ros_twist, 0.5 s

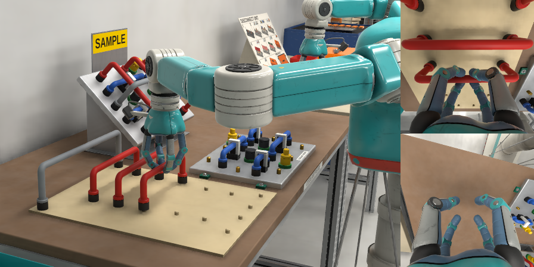R 337 -363 153, 0 0 -100, 54 84 0, 41, tips 0 -27 123, 27 0 124, 0 27 123, -27 0 123. L 470 350 68, 0 0 -100, 71 -70 0, 15, tips 0 14 121, 14 0 121, 0 -15 121, -15 0 121. Base. Camera -67 1396 477, 38 -88 -27, -91 -41 3

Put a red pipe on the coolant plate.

right_twist: {linear: {x: 0.000, y: 0.000, z: 0.000}, angular: {x: 0.00, y: 0.00, z: 0.00}}
right_gripper: {position: 0.041}
right_thumb: {thumb_x: 0.000, thumb_y: 0.000, thumb_z: 0.000}
right_index: {index_x: 0.000, index_y: 0.000, index_z: 0.000}
right_middle: {middle_x: 0.000, middle_y: 0.000, middle_z: 0.000}
right_ring: {ring_x: 0.000, ring_y: 0.000, ring_z: 0.000}
left_twist: {linear: {x: 0.000, y: -0.001, z: 0.026}, angular: {x: 0.00, y: 0.00, z: 0.00}}
left_gripper: {position: 0.000}
left_thumb: {thumb_x: 0.000, thumb_y: -0.005, thumb_z: -0.004}
left_index: {index_x: -0.006, index_y: 0.000, index_z: -0.006}
left_middle: {middle_x: 0.000, middle_y: 0.005, middle_z: -0.006}
left_ring: {ring_x: 0.006, ring_y: 0.000, ring_z: -0.007}
cmd_vel: {linear: {x: 0.000, y: 0.000}, angular: {z: 0.000}}
